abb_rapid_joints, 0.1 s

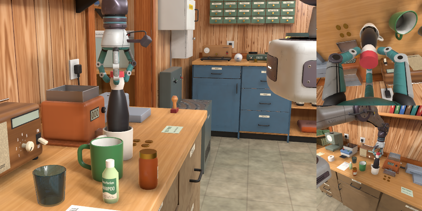R joints 24 65 52 63 -75, 514 -206 1073, 0 0 -100, 63 77 0, 40, tips 0 -27 122, 23 13 122, -23 13 122. Torso joints 830. Camera 179 689 1194, 24 -95 -20, -97 -24 0
MoveAbsJ [24.5,65.4,51.9,62.6,-75.1], vmax, fine, tool0;
g_MoveTo 39.6;
Set_thumb [0.0,-27.1,122.1];
Set_index [22.8,13.1,122.1];
Set_middle [-22.7,13.1,122.0];
Set_torso [830.0];

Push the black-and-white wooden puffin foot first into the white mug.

g_MoveTo 48.8;
Set_thumb [0.0,-31.7,123.1];
Set_index [27.1,15.2,123.0];
Set_middle [-26.8,15.0,123.0];
